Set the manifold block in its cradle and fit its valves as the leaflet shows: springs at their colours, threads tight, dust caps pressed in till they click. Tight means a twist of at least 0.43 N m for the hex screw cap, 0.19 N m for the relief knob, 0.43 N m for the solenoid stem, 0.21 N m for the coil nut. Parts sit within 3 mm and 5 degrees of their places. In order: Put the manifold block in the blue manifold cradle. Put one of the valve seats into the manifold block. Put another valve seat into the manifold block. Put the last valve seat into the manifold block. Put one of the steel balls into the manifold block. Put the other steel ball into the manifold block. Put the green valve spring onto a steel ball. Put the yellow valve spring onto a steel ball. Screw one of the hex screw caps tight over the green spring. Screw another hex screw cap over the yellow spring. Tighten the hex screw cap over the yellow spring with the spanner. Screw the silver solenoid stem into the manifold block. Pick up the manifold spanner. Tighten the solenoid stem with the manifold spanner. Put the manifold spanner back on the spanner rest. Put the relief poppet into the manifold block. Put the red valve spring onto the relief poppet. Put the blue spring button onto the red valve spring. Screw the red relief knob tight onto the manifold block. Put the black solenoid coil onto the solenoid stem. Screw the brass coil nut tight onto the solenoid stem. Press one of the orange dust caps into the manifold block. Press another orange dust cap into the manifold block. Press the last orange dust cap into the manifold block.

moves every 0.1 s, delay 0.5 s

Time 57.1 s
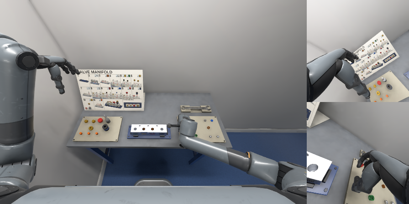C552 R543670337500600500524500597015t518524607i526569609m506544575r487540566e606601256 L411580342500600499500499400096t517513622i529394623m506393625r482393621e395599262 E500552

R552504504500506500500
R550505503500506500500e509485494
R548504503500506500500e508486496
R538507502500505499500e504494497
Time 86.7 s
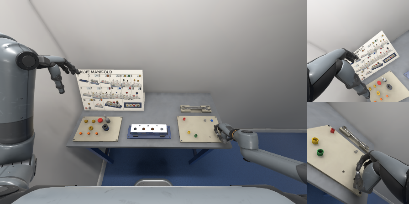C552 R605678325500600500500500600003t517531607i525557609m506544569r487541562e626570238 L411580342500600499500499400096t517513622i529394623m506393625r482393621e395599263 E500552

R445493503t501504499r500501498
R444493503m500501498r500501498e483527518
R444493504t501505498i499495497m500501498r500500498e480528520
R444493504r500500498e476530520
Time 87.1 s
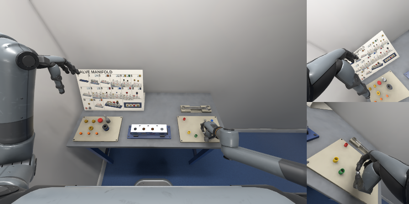C552 R579674327500600500500500600003t517531607i525557609m506544569r487541561e624576243 L411580342500600499500499400096t517513622i529394623m506393625r482393621e395599263 E500552

R444493504e473530520
R445494504e469528521
R445497504e465527522
R444498504e461525522
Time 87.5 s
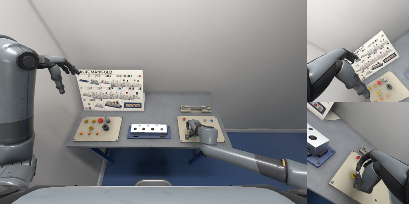C552 R555671329500600500500500600003t517531607i525557609m506544566r487542558e618587250 L411580342500600499500499400096t517513622i529394623m506393625r482393621e395599262 E500552

R444499504e459522521
R444499503e456519520
R445500503e455516519
R447500503e455512517
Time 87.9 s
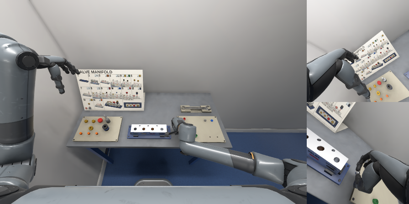C552 R531669330500600500500500600003t517531607i525556609m506545564r486542557e606599258 L411580342500600499500499400096t517513622i529394623m506393625r482393621e395599262 E500552

R452500504e458508514
R465505502e468504509
R480509501
R493508500
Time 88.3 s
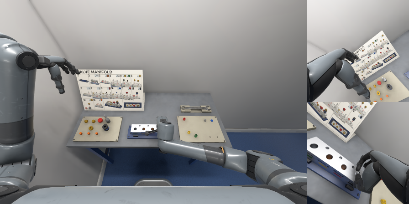C552 R507668332500600500500500600003t517531607i525556609m506545564r486542556e589609268 L411580342500600499500499400096t517513622i529394623m506393625r482393621e395599262 E500552

R499504500
R501503500
hold
hold
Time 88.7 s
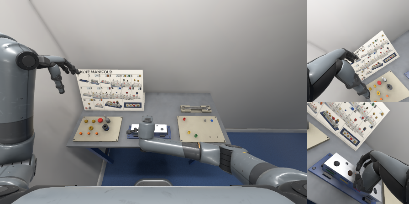C552 R487669333500600500500500600003t517531607i525556609m506545564r486542556e571613274 L411580342500600499500499400096t517513622i529394623m506393625r482393621e396599262 E500552

hold
hold
hold
hold
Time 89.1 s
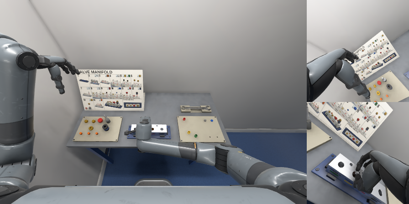C552 R484672333500600500500500600003t517531607i525556609m506545564r486542556e568613274 L411580342500600499500499400096t517513622i529394623m506393625r482393621e395599262 E500552

R500502499
R500503499
R500503499
R500503500
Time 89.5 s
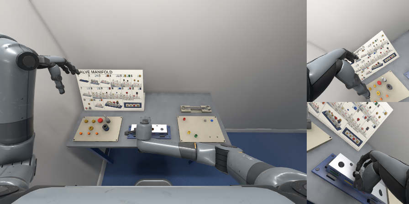C552 R484672333500600500500500600003t517531607i525557609m506545564r486542556e569614274 L411580342500600499500499400096t517513622i529394623m506393625r482393621e395599262 E500552

hold
R501501500
R501501500
hold
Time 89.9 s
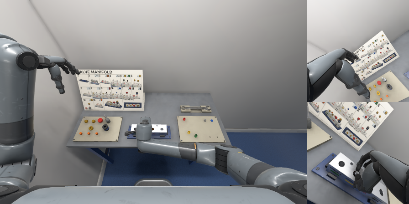C552 R484673333500600500500500600003t517531607i525557609m506545564r486542556e569614274 L411580342500600499500499400096t517513622i529394623m506393625r482393621e395599262 E500552

hold
hold
Rt501503499i500497499
Rt499500500i500499500
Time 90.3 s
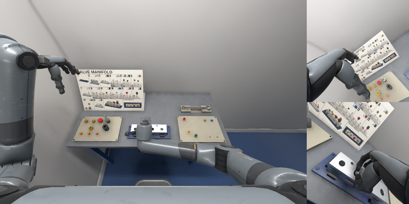C552 R485673333500600500499500600003t517531607i525557609m506545564r486542556e569614274 L411580342500600499500499400096t517513622i529394623m506393625r482393621e395599262 E500552

Rt500499500i500501500
Rt500498500i500502499
Rt500497500i500503500
Rt500493501i501509500m500499505r500499504
Rt501493500i501510500m500499507r500498506
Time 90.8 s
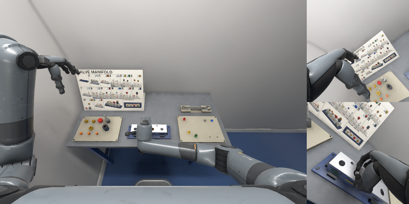C552 R485674333500600500500500600003t517531607i525557609m506545564r486542556e569614273 L411580342500600499500499400096t517513622i529394623m506393625r482393621e395599262 E500552

Rt501497500m500499507r500498508
Rm500500505
Rm500500504r500500504
hold
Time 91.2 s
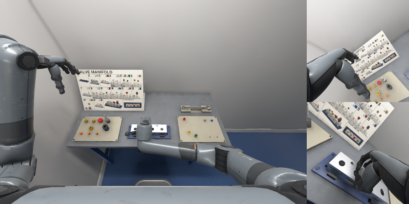C552 R485674333500600500500500600005t516530607i525558609m506545564r486542556e569614273 L411580342500600499500499400096t517513622i529394623m506393625r482393621e395599262 E500552

hold
hold
hold
R500499500
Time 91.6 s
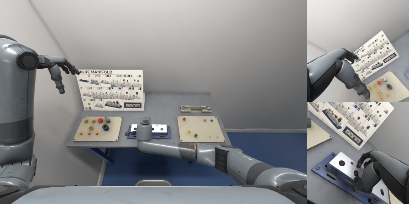C552 R485674333500600500500500600016t517524607i526569609m506543572r487540565e569614273 L411580342500600499500499400096t517513622i529394623m506393625r482393621e395599262 E500552

R500496500
R503492499
R509487499
R522488498
R538494497
R550498496e544490487
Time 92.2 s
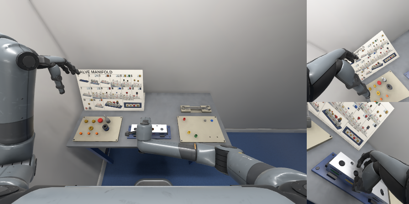C552 R485674333500600500499500600015t517524608i526569609m506544575r487540567e569614273 L411580342500600499500499400096t517513622i529394623m506393625r482393621e395599262 E500552

R555500495e547486485
R557500495e546483481
R556500495e544480479
R555501495e541477479
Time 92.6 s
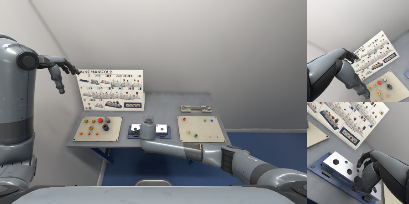C552 R489669333500600500499500600015t517524607i526569609m506544575r487540567e574613272 L411580342500600499500499400096t517513622i529394623m506393625r482393621e396599262 E500552

R556503495e538474479
R556505495e535472479
R556506496
R556507495
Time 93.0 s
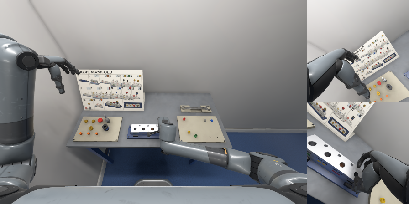C552 R512669331500600500500500600015t517524607i526569609m506544575r487540567e593608265 L411580342500600499500499400096t517513622i529394623m506393625r482393621e395599262 E500552

R556507495
R555508495
R552508496e516472487
R542510497
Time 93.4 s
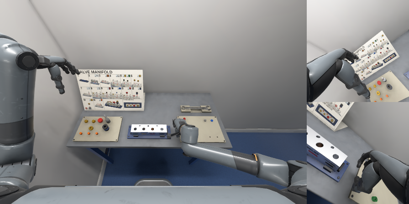C552 R539670329500600500499500600015t517524607i526569609m506544575r487540567e610597256 L411580342500600499500499400096t517513622i529394623m506393625r482393621e395599262 E500552

R526515498
R512515498
hold
R500501500
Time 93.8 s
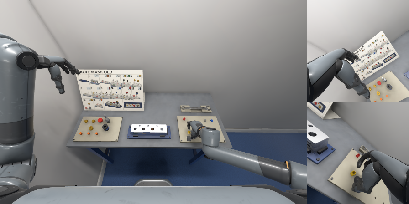C552 R563673327500600500499500600015t517524607i526569609m506544575r487540567e620584247 L411580342500600499500499400096t517513622i529394623m506393625r482393621e395599263 E500552

R500500500
hold
hold
R499507500t500501500i500499500
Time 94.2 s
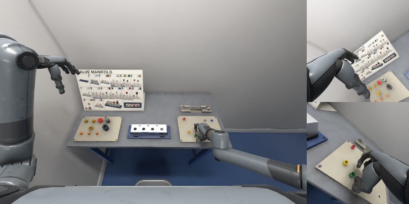C552 R573679326500600500499500600015t517524607i526569609m506544575r487540567e622581244 L411580342500600499500499400096t517513622i529394623m506393625r482393621e395599262 E500552

R497514500t501503499i500497499m500500499r500500499
R497516500t500501500i500499500m500501500r500500501
R499513500t500502499i500498499m500500499r500500499
R500508500t500501500i500499500m500500501r500500501
Rm500499500r500500499
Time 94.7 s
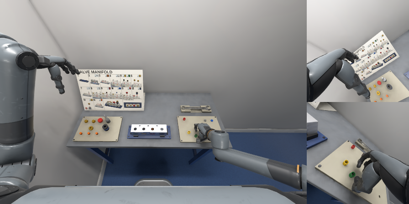C552 R573679326500600500499500600015t517524607i526569609m506544575r487540567e622581244 L411580342500600499500499400096t517513622i529394623m506393625r482393621e395599262 E500552

Rt500502500i500497500m500500498r500500498
Rt500500501i500499500m500501500r500500501
Rt500501501i500498501m500500501r500500501
Rt500504501i500496501
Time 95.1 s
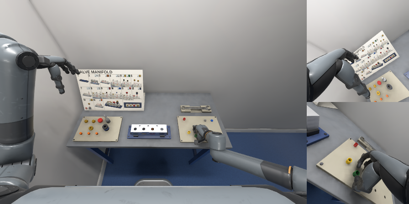C552 R572685326500600500499500600013t517526607i526567608m506544574r487540567e620586244 L411580342500600499500499400096t517513622i529394623m506393625r482393621e395599262 E500552

Rt500504500
Rt500504500i500495500
Ri500494500
Rt500500498i500498498
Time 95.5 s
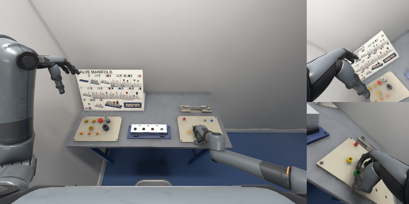C552 R572685326500600500499500600010t517528607i526564608m506544574r487540566e619586244 L411580342500600499500499400096t517513622i529394623m506393625r482393621e395599262 E500552

Rt501503497i500496496m500500497r500500497
Rt501506496i499494495
R500499500i500495498m500500497r500500497
R500495500t501507498i499493498m500500497r500500497
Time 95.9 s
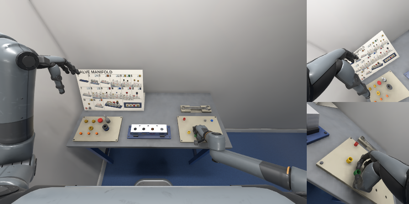C552 R572685326500600500499500600004t517531608i525560610m506544575r487540567e619586244 L411580342500600499500499400096t517513622i529394623m506393625r482393621e395599262 E500552

R500489500m500500497r500500497
R499483500m500500497r500500497
R495479500t502507498m500500497r500500497
R480480502
